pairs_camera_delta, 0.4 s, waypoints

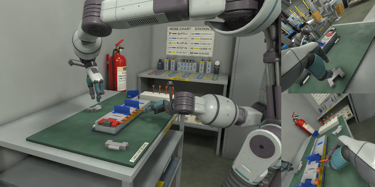R 34 88 1115, -87 29 40, 42 2 91, 0, tips 21 43 153, 24 71 155, 9 56 78. L -247 21 1207, 0 97 26, -65 -20 73, 21, tips 21 -29 153, 22 -87 155, 8 -54 93. Base. Camera 424, 2 -97 -25

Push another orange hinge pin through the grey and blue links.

R: position x=-2 y=+0 z=+2 rotation rx=+0.0 ry=-0.1 rz=+0.0 grip=+3 thumb thumb_x=+1 thumb_y=-3 thumb_z=+0 index index_x=+0 index_y=+3 index_z=+0 middle middle_x=+0 middle_y=+0 middle_z=+0 | L: position x=-19 y=+21 z=+11 rotation rx=+0.0 ry=+11.7 rz=+3.9 grip=-1 thumb thumb_x=+0 thumb_y=+0 thumb_z=+0 index index_x=+0 index_y=+0 index_z=+0 middle middle_x=+0 middle_y=+0 middle_z=-1 | base forward=+0 left=+0 turn_left=+0.0
